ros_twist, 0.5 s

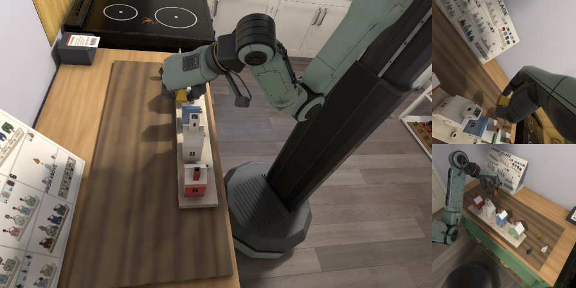R 538 -118 248, -17 -39 -90, 91 -42 1, 13, tips 19 33 149, 20 77 150, 8 54 76, -13 52 67. Base. Camera 765 324 695, -41 -47 -78, -86 49 15

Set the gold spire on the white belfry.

twist: {linear: {x: -0.042, y: 0.059, z: -0.047}, angular: {x: 0.00, y: 0.00, z: 0.00}}
gripper: {position: 0.000}
thumb: {thumb_x: 0.000, thumb_y: 0.000, thumb_z: 0.000}
index: {index_x: 0.000, index_y: 0.000, index_z: 0.000}
middle: {middle_x: 0.000, middle_y: 0.000, middle_z: 0.000}
ring: {ring_x: 0.000, ring_y: 0.000, ring_z: 0.000}
cmd_vel: {linear: {x: 0.000, y: 0.000}, angular: {z: 0.000}}
